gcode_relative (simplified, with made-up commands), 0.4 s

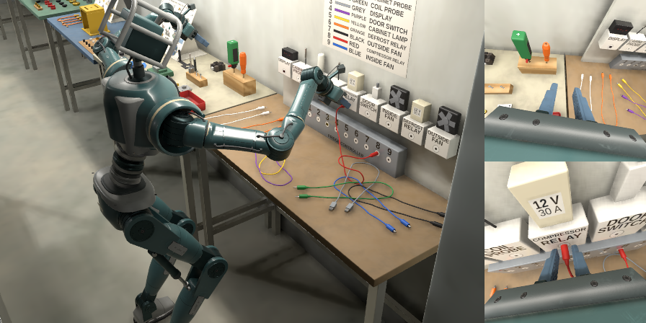R 695 -253 198, 73 0 -68, 0 -100 1, 25. L 468 388 303, 70 -14 -70, -20 -98 0, 30. Base. Camera -488 -1530 1021, 43 74 -53, 85 -52 -4

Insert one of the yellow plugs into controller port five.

T1 G91 G1 X-9.9 Y-0.1 Z8.8
